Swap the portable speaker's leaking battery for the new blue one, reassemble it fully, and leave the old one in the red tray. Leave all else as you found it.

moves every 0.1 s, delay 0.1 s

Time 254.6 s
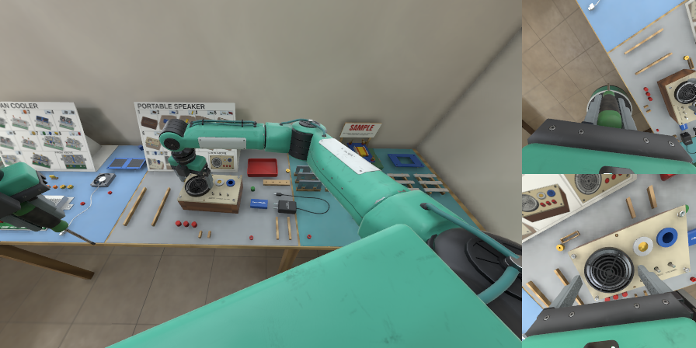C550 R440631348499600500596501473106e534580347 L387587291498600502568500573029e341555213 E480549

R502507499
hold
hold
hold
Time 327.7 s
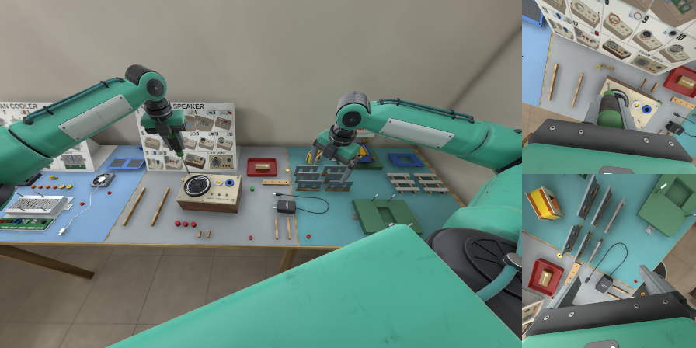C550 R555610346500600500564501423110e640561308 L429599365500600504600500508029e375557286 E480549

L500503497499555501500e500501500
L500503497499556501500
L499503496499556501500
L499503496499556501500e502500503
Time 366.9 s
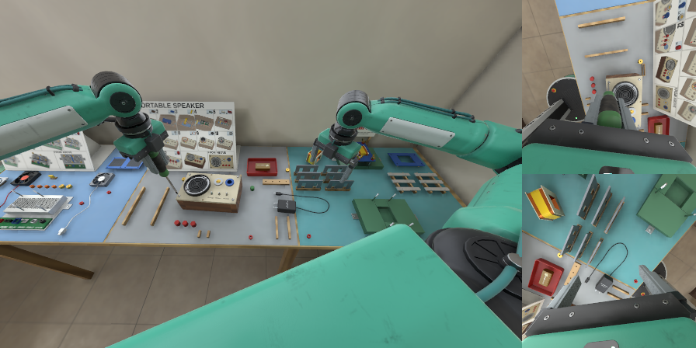C550 R556609346500600500564501423110e641561308 L426594337496600501534500594029e361544270 E480549

hold
hold
L500503499501492500500e501498501
L500508499501485500500
L499510499500489499500
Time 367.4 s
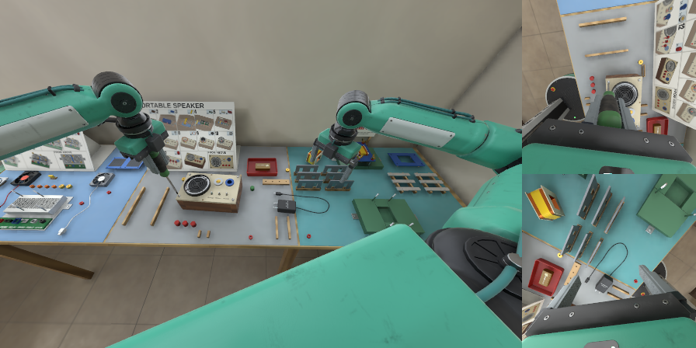C550 R556609346500600500564501423110e641561308 L426595337496600501528500596029e361544271 E480549

L499510499500500499500
L499505500500523500500
L501502501500544500500
L501502501500554500500e499505500
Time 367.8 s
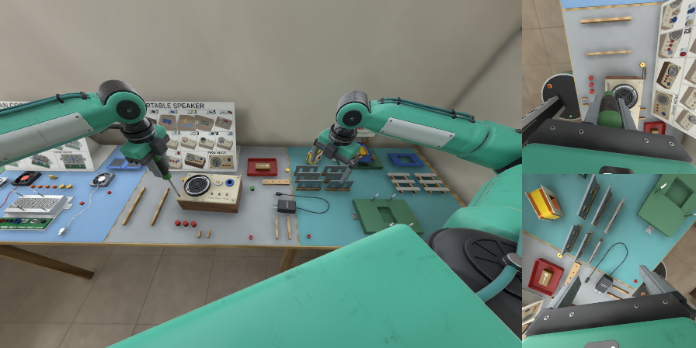C550 R556609346500600500564501423110e641561308 L426598338496600501533500595029e361546271 E480549

L501502501500557500500
L502502500500558500500
L502502500500558500500e499504499
L502502500500557499500
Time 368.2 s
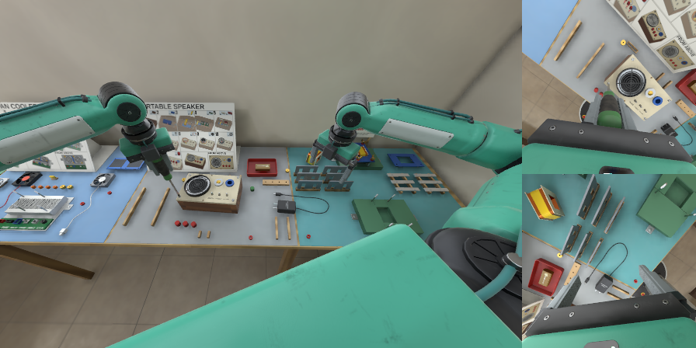C550 R556610346500600500564501423110e641561308 L427599338498600503591501541029e361548271 E480549

L502502499500557499500
L502502498500556499500
L502502498500557499500e499504499
L502502498500557499500
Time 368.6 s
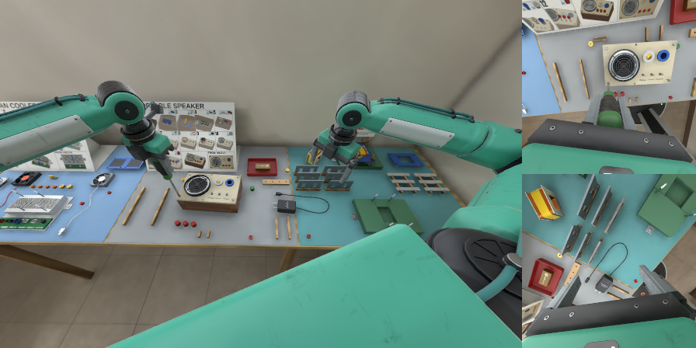C550 R556609346500600500564501423110e641561308 L428598338501600503587500450029e360549271 E480549

L502502497500557500500
L501502497500557499500
L500502497500557499500e499506500
L500502497500557499500
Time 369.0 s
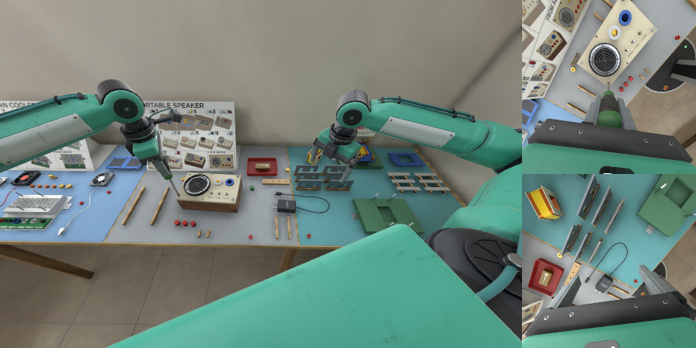C550 R556608346500600500564501423110e640561308 L428598338503600501530500405029e360550271 E480549

L500502496501557499500
L499502497500556499500e500504500
L499502497500557499500
L499502497500557499500
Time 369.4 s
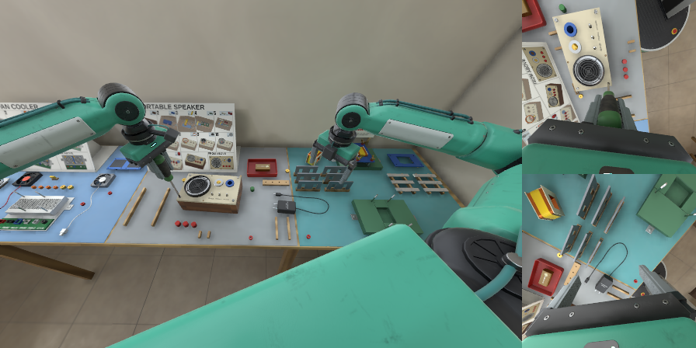C550 R556610346500600500564501423110e641561308 L428599337503600498450500414029e361552271 E480549

L498502498500557499500e501502501
L498502498500557499500
L498501498500553499500
L499496499501532500500
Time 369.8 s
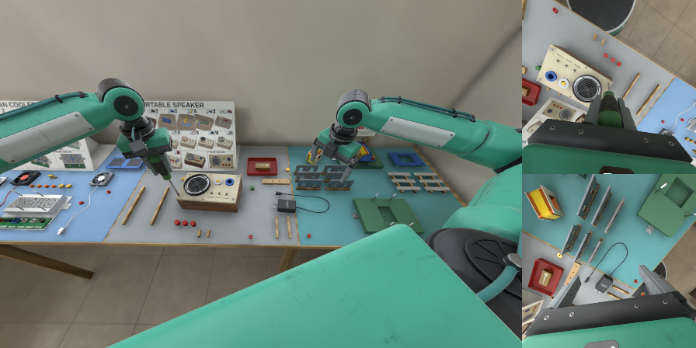C550 R556608346500600500564501423110e640561308 L427597336501600496402500480029e361551272 E480549

L500490499501506499500
L501490499501478499500e500495500
L501495498500455500500e501494501
L502499499500445500500e500497500
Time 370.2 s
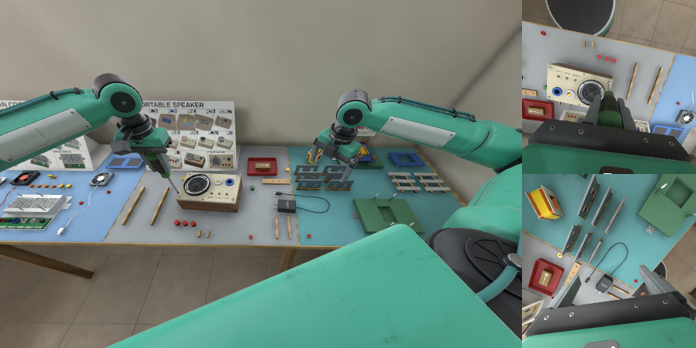C550 R556609346500600500564501423110e641561308 L427596336501600497400501493029e361552271 E480549

L502499500501443500500
L501498500501442500500e499496498
L501499500500442499500
L500499501500443499500
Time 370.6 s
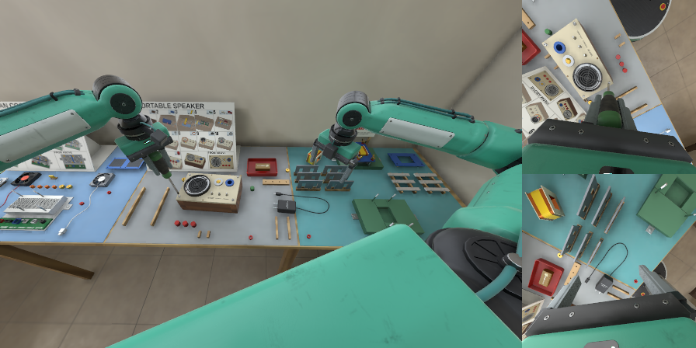C550 R556609346500600500564501423110e641561308 L428595337503600499439501421029e361550271 E480549

L500499501500442500500e500496500
L499499501500443500500
L499499501501442500500
L499499501501442500500e500497500
